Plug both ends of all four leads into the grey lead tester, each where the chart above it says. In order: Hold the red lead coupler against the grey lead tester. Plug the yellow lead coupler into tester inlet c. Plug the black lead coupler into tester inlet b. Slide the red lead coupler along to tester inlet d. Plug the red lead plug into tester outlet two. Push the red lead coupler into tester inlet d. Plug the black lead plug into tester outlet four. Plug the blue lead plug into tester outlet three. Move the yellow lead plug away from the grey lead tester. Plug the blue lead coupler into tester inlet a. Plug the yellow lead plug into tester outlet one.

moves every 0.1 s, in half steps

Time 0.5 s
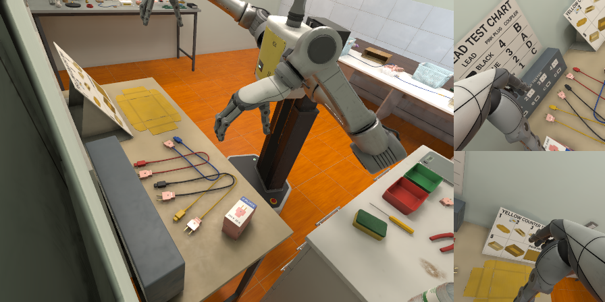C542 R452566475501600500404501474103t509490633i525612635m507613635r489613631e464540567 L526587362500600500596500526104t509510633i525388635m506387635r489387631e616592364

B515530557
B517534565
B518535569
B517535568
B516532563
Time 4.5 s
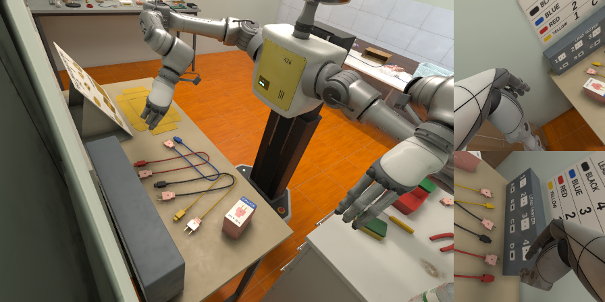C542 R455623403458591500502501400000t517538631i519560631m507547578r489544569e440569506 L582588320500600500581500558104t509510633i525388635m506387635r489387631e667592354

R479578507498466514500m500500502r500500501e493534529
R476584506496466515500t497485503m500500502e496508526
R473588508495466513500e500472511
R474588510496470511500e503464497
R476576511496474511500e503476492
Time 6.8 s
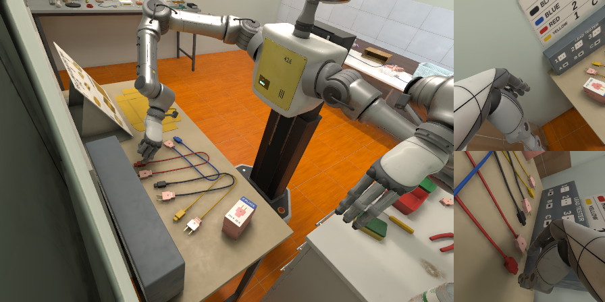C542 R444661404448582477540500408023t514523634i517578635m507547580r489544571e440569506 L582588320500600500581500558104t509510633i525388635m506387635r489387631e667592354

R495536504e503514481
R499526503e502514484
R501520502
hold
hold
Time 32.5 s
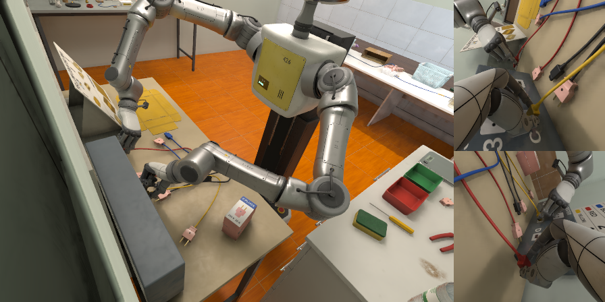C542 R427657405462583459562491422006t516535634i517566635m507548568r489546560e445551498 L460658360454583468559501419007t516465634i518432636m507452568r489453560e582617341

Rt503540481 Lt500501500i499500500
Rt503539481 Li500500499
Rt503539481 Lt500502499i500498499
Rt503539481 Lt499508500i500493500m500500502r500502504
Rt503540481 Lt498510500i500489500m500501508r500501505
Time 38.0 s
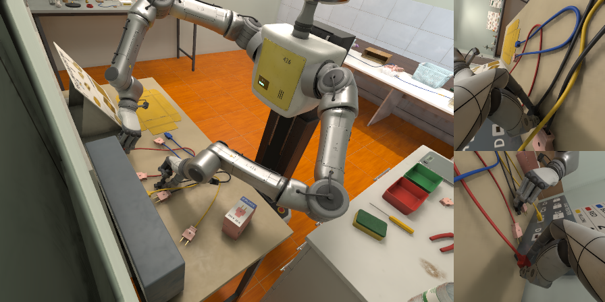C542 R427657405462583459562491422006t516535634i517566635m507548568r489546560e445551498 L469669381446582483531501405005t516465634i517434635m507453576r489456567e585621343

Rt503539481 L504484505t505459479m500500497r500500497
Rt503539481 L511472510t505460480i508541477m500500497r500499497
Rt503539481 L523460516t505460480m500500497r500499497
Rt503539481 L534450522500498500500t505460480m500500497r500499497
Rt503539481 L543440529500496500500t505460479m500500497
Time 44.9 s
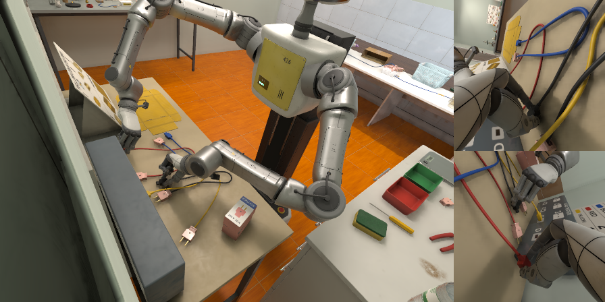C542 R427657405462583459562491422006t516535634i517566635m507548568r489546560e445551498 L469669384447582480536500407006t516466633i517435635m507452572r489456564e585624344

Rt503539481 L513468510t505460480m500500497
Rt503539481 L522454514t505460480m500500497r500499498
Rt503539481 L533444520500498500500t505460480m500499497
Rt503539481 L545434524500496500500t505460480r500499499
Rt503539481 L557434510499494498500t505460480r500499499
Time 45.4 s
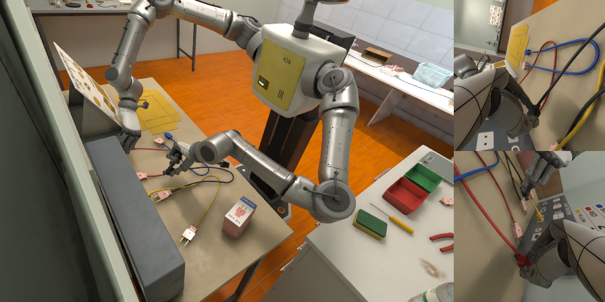C542 R427657405462583459562491422006t516535634i517566635m507548568r489546560e445551498 L476656388447582479537500407006t516466633i517435635m507451568r489454561e589620341

Rt503539481 L564442487499490498500t505460480
Rt503539481 L566454462500488500500t505460480
Rt503539481 L561470440500488500500t505460480
Rt503539481 L548486426499486498500t505460480
Rt503539481 L529502417499486498500t505460480
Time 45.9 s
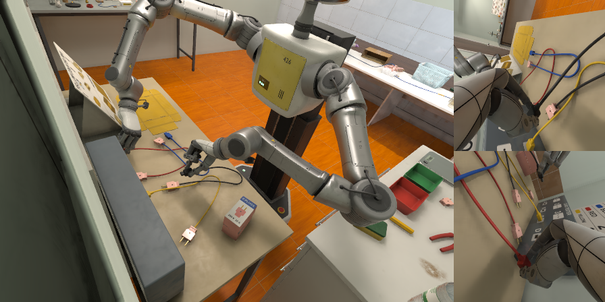C542 R427657405462583459562491422006t516535634i517566635m507548568r489546560e445551498 L492646376450582473547499412006t516466633i517435635m507451568r489454560e607610336

Rt503539481 L511514416499488498500t505460480
Rt503539481 L499522415497488499500t505460480e520494500
Rt503539481 L487526416497488499500t505460480e503502501
Rt503539481 L474528422497490499500t505460480e483506501
Rt503539481 L464528433t505460480
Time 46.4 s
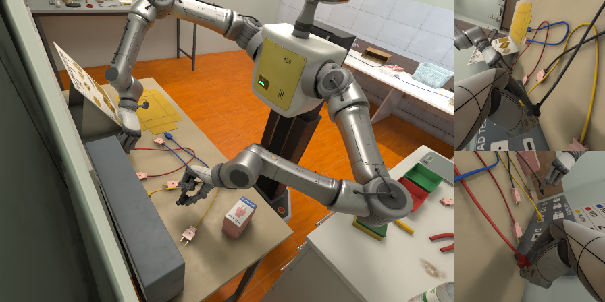C542 R427657405462583459562491422006t516535634i517566635m507548568r489546560e444551498 L491652352454582467556498417006t516466633i517435635m507451567r489454560e612607335

Rt503539481 L458528449498496501500t504460480
Rt503539481 L461522462t504460480
Rt503539481 L470512476t504460480
Rt503539481 L482506488t504460480
Rt503539481 L492500497t504460480
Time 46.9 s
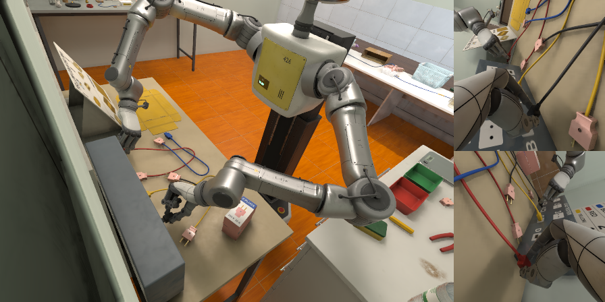C542 R427657405462583459562491422006t516535634i517566635m507548568r489546560e444551498 L481658342454582466558498418006t516466633i517435635m507451567r489454560e604609336

Rt503539481 Lt504460480
Rt503539481 Lt504460480
Rt503539482 Lt504460480
Rt503539482 Lt504460480
Rt503539481 Lt504460480
Rt503539481 L500498504t504460480
Rt503539481 Lt504460480
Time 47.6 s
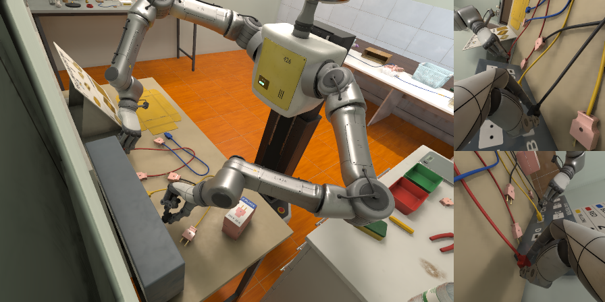C542 R427657405462583459562491422006t516535634i517566635m507548568r489546560e444551498 L481658342454582465558498418006t516466633i517435635m507451567r489454560e603610336

Rt503539481 Lt504460480
Rt503539481 Lt504460480
Rt503539481 Lt504460480
Rt503539481 Lt504460480
Rt503539481 L499496498503500501500t504460480
Rt503539481 L498496495504502500500t504460480
Rt503539481 L496496491504502500500t504460480
Rt503539481 L494496492504502500500t504460480
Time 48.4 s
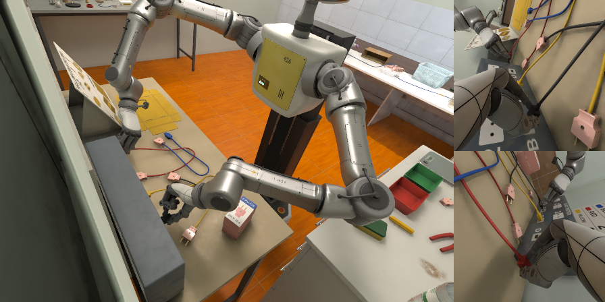C542 R427657405462583459562491422006t516535634i517566635m507548568r489546560e444551498 L480658341454583468557500418006t516466633i517435635m507451567r489454560e602609336

Rt503539481 L493496494t504460480
Rt503539481 L494496496t504460480
Rt503539481 L494496496t504460480
Rt503539481 L494496496t504460480
Rt503539481 L494498496t504460480
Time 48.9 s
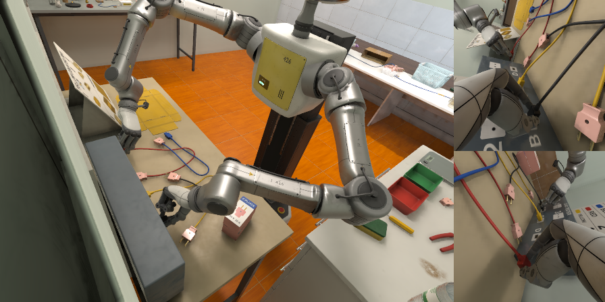C542 R427657405462583459562491422006t516535634i517566635m507548568r489546560e444551498 L478658339454583469556501417006t516466633i517435635m507451567r489454560e600608335

Rt503539481 L494498496501500502500t504460480
Rt503539481 L495498498t504460480
Rt503539481 Lt504460480
Rt503539481 Lt504460480
Rt503539481 Lt504460480
Rt503539481 Lt504460480
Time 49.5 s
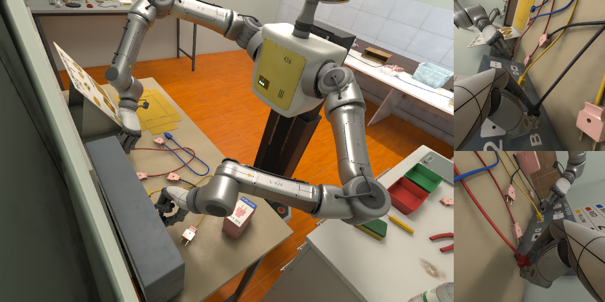C542 R427657405462583459562491422006t516535634i517566635m507548568r489546560e445551498 L477658339453583470556502417006t516466633i517435635m507451567r489454560e600608336

Rt503539481 Lt504460480
Rt503539481 L497498497t504460480
Rt503539481 L494500496t504460480
Rt503539481 L490500493t504460480
Rt503539481 L490500491t504460480
Rt503539481 L487500490t504460480
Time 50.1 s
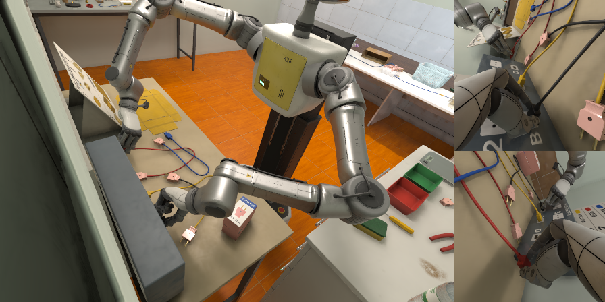C542 R427657405462583459562491422006t516535634i517566635m507548568r489546560e445551498 L477658338453583470556502417006t516465633i517435635m507451567r489454560e599608336

Rt503539481 L486502489t504460480
Rt503539481 L487502490t504460480
Rt503539481 Lt505460480i508540477
Rt503539481 L492500492t505461480
Rt503539481 L496498495t505461480
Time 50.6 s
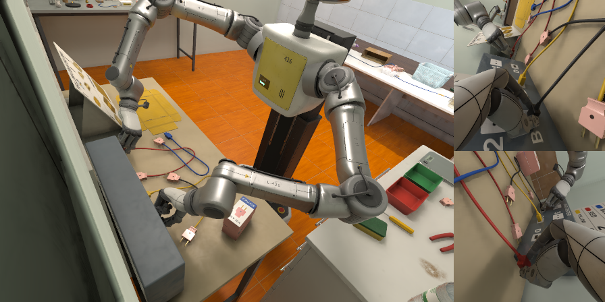C542 R427657405462583459562491422006t516535634i517566635m507548568r489546560e445551498 L476658337453583470556502417006t516465633i517434635m507451567r489454560e598609336

Rt503539481 L499498498t505461480
Rt503539481 L503496501t505461481
Rt503539481 L503496503t505461481
Rt503539481 Lt505461481i508541477
Rt503539481 Lt505461480
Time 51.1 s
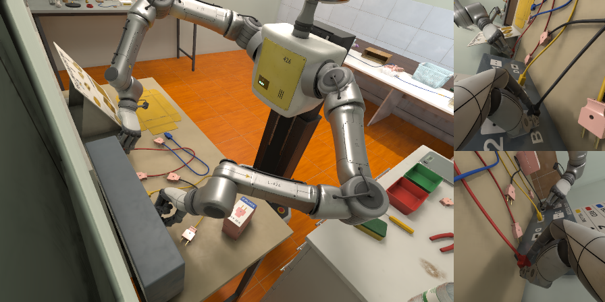C542 R427658405462583459562491422006t516535634i517566635m507548568r489546560e444551498 L476658338453583470556502417006t516465633i517434635m507451567r489454560e599608336

Rt503539481 Lt505461480
Rt503539481 Lt505461480
Rt503539481 Lt505461480
Rt503539481 Lt505461480
Rt503539481 Lt502479492i504523491
Rt503539481 Lt500501500i500501500
Rt503539481 Li500499500
Rt503539481
Rt503539481 Lt500500499i500500499
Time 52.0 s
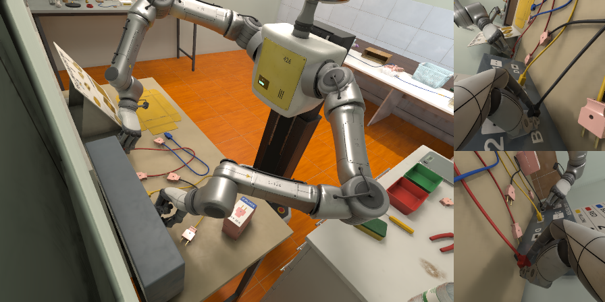C542 R427657405462583459562491422006t516535634i517566635m507548568r489546560e444551498 L476658337453583470556502417009t516467633i517431636m507451567r489454560e599608336

Rt503539481 Lt500501500
Rt503539481 Lt499505500i499497500m500500501r500500501
Rt503539481 Lt498508501i499492500m500501506r500502505
Rt503539481 Lt498510501i499487500r500503507
Rt503539481 Lt498511501i500488500m500501508r500503507
Rt503539481 Li500493500m500500506r500501506
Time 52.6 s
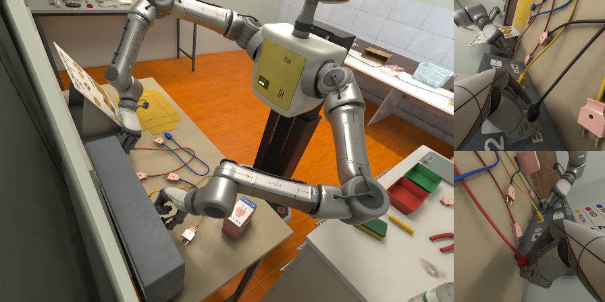C542 R427657405462583459562491422006t516535634i517566635m507548568r489546560e444551498 L476658337453583470556502417026t514478634i516418635m507453574r489457567e599608336

Rt503539481 Li500498500m500500506r500500504
Rt503539481
Rt503539481 Lr500500501
Rt503539481 L504488505
Rt503539481 L508474508
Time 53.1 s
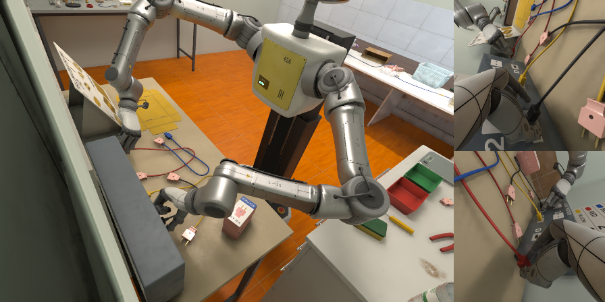C542 R427657405462583459562491422006t516535634i517566635m507548568r489546560e444551498 L476657338453583470556502417031t513482634i516416635m507453580r489457571e599608335

Rt503539481 L507464521500502500500
Rt503539481 L502460545500506500500
Rt503539481 L494468566497510499500
Rt503539481 L486484581498514501500
Rt503539481 L478498589500518500500
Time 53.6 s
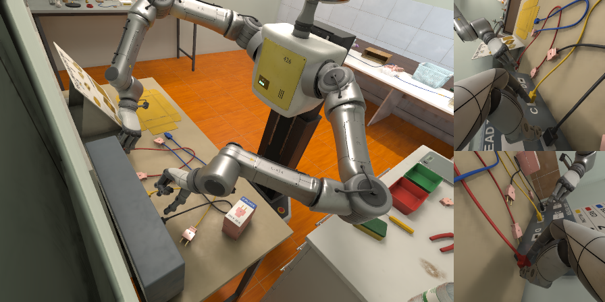C542 R427657405462583459562491422006t516535634i517566635m507548568r489546560e444551498 L476649348451583472552501415032t513482634i516416635m507453580r489457571e598606335

Rt503539481 L472502589500518500500
Rt503539481 L465502590498518501500
Rt503539481 L464502591498518501500
Rt503539481 L464504592499518503500
Rt503539481 L464508592499516503500
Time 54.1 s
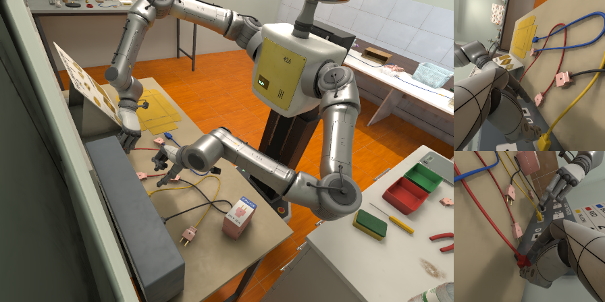C542 R427657405462583459562491422006t516535634i517566635m507548568r489546560e444551498 L466650375446582480535500406032t513482634i516416635m507453580r489457571e583612339

Rt503539481 L470510585500514500500
Rt503539481 L476508574500512500500
Rt503539481 L481506556499508503500
Rt503539481 L487506541501506502500
Rt503539481 L492502526
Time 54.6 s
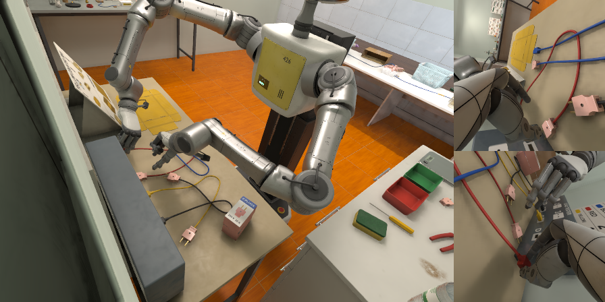C542 R427657405462583459562491422006t516535634i517566635m507548568r489546560e444551498 L459653393444582485526500403032t513482634i516416635m507453580r489457571e572616344

Rt503539481 L498500510500502500500
Rt503539481
Rt503539481 L503498501
Rt503539481
Rt503539481 L496502500
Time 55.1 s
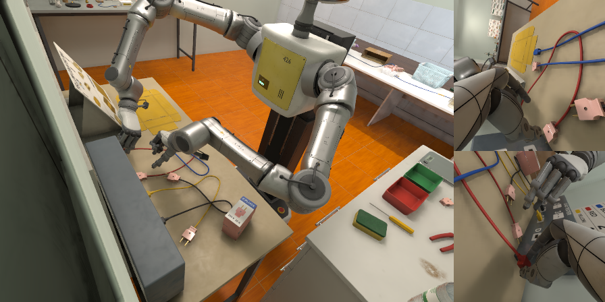C542 R427657405462583459562491422006t516535634i517566635m507548568r489546560e444551498 L459653394444582486525500403032t513482634i516416635m507453580r489457571e571616345

Rt503539481 L486510493500498500500
Rt503539481 L473518484
Rt503539481 L463528475500498500500
Rt503539481 L460534474500498500500
Rt503539481 L461536476
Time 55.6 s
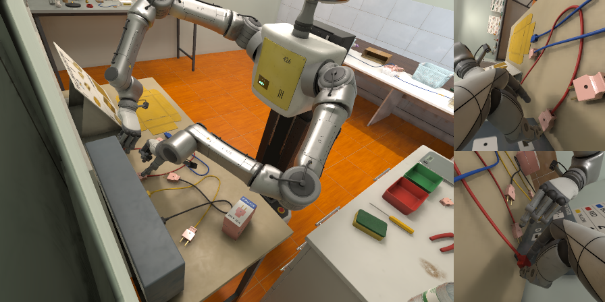C542 R427657405462583459562491422006t516535634i517566635m507548568r489546560e444551498 L449661389445582485526500404032t513482634i516416635m507453580r489457571e566617348

Rt503539481 L470534483500498500500
Rt503539481 L485532491
Rt503539481 L497528497
Rt503539481 L502524499
Rt503539481 L503516501
